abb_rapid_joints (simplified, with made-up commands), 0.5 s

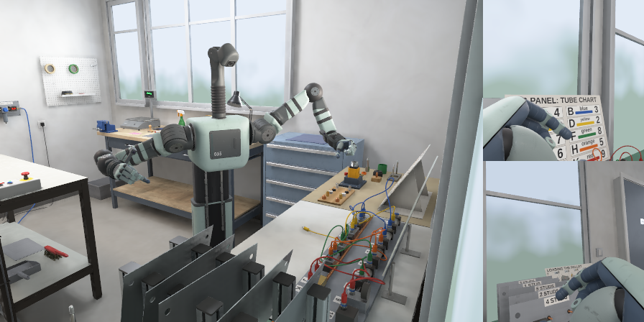R joints 139 122 61 120 30 -12 -51, 448 -395 317, 56 72 -40, 81 -37 45, 17, tips 13 19 105, 13 60 105, 6 36 62, -8 33 56. L joints 166 47 -56 118 -76 -1 -23, 447 375 321, 55 -72 -41, -81 -37 -45, 16, tips 13 -19 104, 13 -59 105, 6 -37 62, -8 -34 55. Torso joints 789. Base. Camera 1488 -503 632, -89 38 -25, 39 92 -1
T_ROB_R: MoveAbsJ [138.6,121.8,60.8,120.3,30.0,-11.8,-51.4], v10, fine, tool0;
T_ROB_R: g_MoveTo 16.7;
T_ROB_R: Set_thumb [12.9,18.8,104.7];
T_ROB_R: Set_index [12.9,59.9,105.2];
T_ROB_R: Set_middle [5.6,36.2,61.9];
T_ROB_R: Set_ring [-8.1,33.5,55.7];
T_ROB_L: MoveAbsJ [165.6,46.9,-55.6,118.2,-75.6,-1.3,-23.3], v10, fine, tool0;
T_ROB_L: g_MoveTo 16.4;
T_ROB_L: Set_thumb [12.7,-19.1,104.5];
T_ROB_L: Set_index [13.0,-59.4,105.4];
T_ROB_L: Set_middle [5.6,-36.8,61.9];
T_ROB_L: Set_ring [-8.2,-33.7,55.1];
Set_torso [789.3];
Set_base [0.0,0.0,0.0];

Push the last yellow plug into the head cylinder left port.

T_ROB_R: MoveAbsJ [138.7,121.5,60.4,119.9,29.8,-11.9,-51.5], v20, fine, tool0;
T_ROB_R: Set_thumb [13.0,18.4,104.5];
T_ROB_R: Set_index [12.8,60.6,105.2];
T_ROB_R: Set_middle [5.6,36.3,62.0];
T_ROB_R: Set_ring [-8.1,33.5,55.8];
T_ROB_L: MoveAbsJ [165.4,46.8,-55.1,118.1,-75.3,-1.0,-23.3], v20, fine, tool0;
T_ROB_L: g_MoveTo 16.9;
T_ROB_L: Set_thumb [12.9,-19.5,104.5];
T_ROB_L: Set_index [12.9,-59.2,105.4];
T_ROB_L: Set_middle [5.6,-36.8,62.0];
T_ROB_L: Set_ring [-8.3,-33.7,55.2];
Set_base [-0.1,0.5,0.0];
